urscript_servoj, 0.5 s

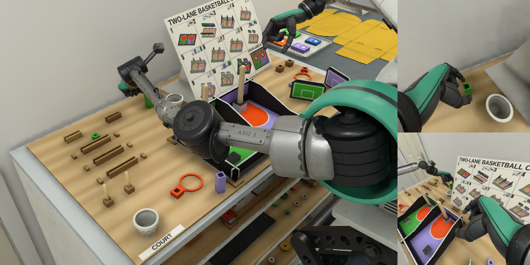R joints 67 73 -54 102 116 -57 12, 502 -214 196, -22 60 -77, 94 34 0, 28, tips 15 17 124, 15 76 125, 6 44 74, -10 40 66, -22 40 59. L joints 76 17 -56 38 74 -49 15, 741 117 63, -2 -45 -89, -100 4 0, 25, tips 15 -19 125, 15 -74 125, 6 -44 74, -10 -40 66, -21 -39 59. Torso joints 258. Base. Camera -109 700 707, 57 -54 -62, -69 -72 0
servoj([1.1642, 1.2708, -0.9420, 1.7789, 2.0187, -0.9908, 0.2106]) # right
rq_move(181) # right
set_thumb([0.015, 0.017, 0.124]) # right
set_index([0.015, 0.076, 0.125]) # right
set_middle([0.006, 0.044, 0.074]) # right
set_ring([-0.010, 0.040, 0.066]) # right
set_little([-0.022, 0.040, 0.059]) # right
servoj([1.3285, 0.2951, -0.9780, 0.6595, 1.2873, -0.8487, 0.2661]) # left
rq_move(189) # left
set_thumb([0.015, -0.019, 0.125]) # left
set_index([0.015, -0.074, 0.125]) # left
set_middle([0.006, -0.044, 0.074]) # left
set_ring([-0.010, -0.040, 0.066]) # left
set_little([-0.021, -0.039, 0.059]) # left
set_torso([0.258])
set_base([0.000, 0.000, 0.0000])

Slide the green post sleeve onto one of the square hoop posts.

set_thumb([0.016, 0.017, 0.124]) # right
set_middle([0.006, 0.043, 0.075]) # right
set_ring([-0.010, 0.041, 0.065]) # right
set_little([-0.021, 0.040, 0.059]) # right
rq_move(233) # left
set_thumb([0.015, -0.031, 0.125]) # left
set_index([0.015, -0.063, 0.126]) # left
set_middle([0.006, -0.044, 0.075]) # left
set_ring([-0.011, -0.040, 0.066]) # left
set_little([-0.021, -0.040, 0.059]) # left
set_base([0.000, 0.000, 0.0001])
